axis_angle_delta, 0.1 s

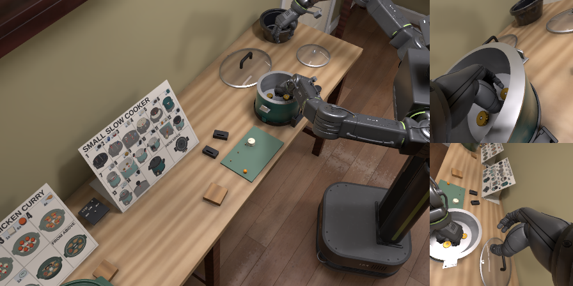R 563 -199 320, -1 0 -100, 87 49 0, 35, tips 13 15 104, 20 63 105, 5 63 105, -8 34 55, -18 33 50. L 516 -137 71, -14 -13 -98, -76 65 2, 18, tips 12 -18 104, 13 -61 105, 5 -36 62, -8 -34 55, -18 -33 50. Base. Camera 569 1144 1399, 12 -59 -80, -98 -19 0

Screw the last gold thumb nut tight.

right position: 0.0 0.0 0.0; rotation: 0.21 0.87 -0.45 0.1; gripper: 3.6; thumb: 0.0 0.0 0.0; middle: 0.0 0.0 0.0; ring: 0.0 0.0 0.0; little: 0.0 0.0 0.0
left position: 0.4 0.4 1.1; rotation: 0.96 0.29 0.00 0.5; thumb: 0.0 0.0 0.0; index: 0.0 0.0 0.0; middle: 0.0 0.0 0.0; ring: 0.0 0.0 0.0; little: 0.0 0.0 0.0
base: 0.0 0.0 0.0
